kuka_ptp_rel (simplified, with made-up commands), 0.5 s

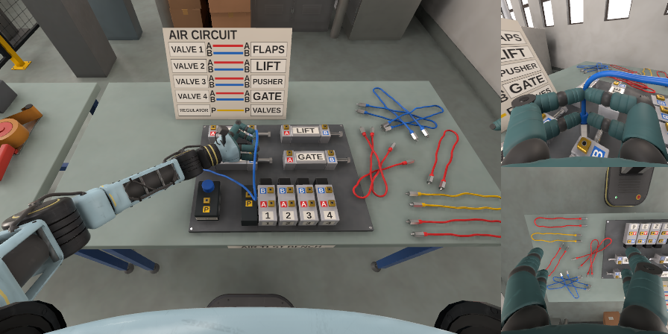R joints 21 112 -10 105 -67 96 100, 364 -465 1203, 0 0 -100, 0 100 0, 112, tips 19 -66 131, 19 66 131, -19 66 131, -19 -66 131. L joints 41 27 -73 68 7 25 130, 574 -25 949, 50 -86 -5, -87 -50 0, 0, tips 19 7 108, 19 -7 107, -19 -11 108, -19 10 107. Torso joints 793. Base. Head 0 57. Camera 123 -2 1479, 54 0 -84, 0 -100 0

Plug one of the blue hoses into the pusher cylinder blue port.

L: PTP_REL {A1 -0.83, A2 -1.20, A3 0.19, A4 -2.45, A5 -0.31, A6 1.42, A7 -1.41}
